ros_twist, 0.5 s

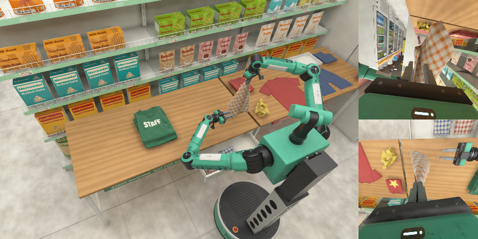R 607 -90 1259, 11 -7 -99, -17 98 -9, 2. L 562 31 1007, 0 -99 -11, 100 0 0, 29. Base. Camera -305 938 2359, 56 -30 -77, -42 -90 4

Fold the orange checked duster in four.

right_twist: {linear: {x: 0.000, y: 0.000, z: 0.000}, angular: {x: 0.00, y: 0.00, z: 0.00}}
right_gripper: {position: 0.000}
left_twist: {linear: {x: 0.005, y: -0.086, z: -0.017}, angular: {x: -0.01, y: -0.01, z: 0.00}}
left_gripper: {position: 0.025}
cmd_vel: {linear: {x: 0.000, y: 0.000}, angular: {z: 0.000}}
